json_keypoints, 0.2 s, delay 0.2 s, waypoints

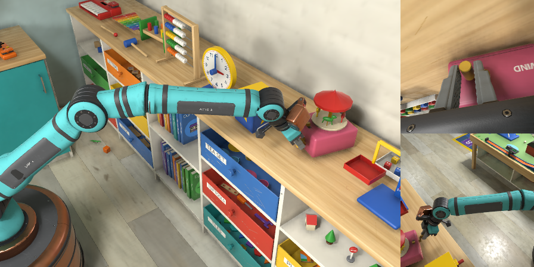R 1159 239 53, 49 26 -83, -47 88 0, 19. Camera 1047 -869 917, -16 78 -60, 98 18 -3
{"arm": {"points": [1100.9, 207.3, 153.4, 1168.4, 221.9, 53.3, 1149.9, 256.1, 53.4]}}

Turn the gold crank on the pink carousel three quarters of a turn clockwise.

{"arm": {"points": [1099.5, 210.0, 144.0, 1166.8, 224.8, 43.8, 1148.0, 258.8, 43.8]}}
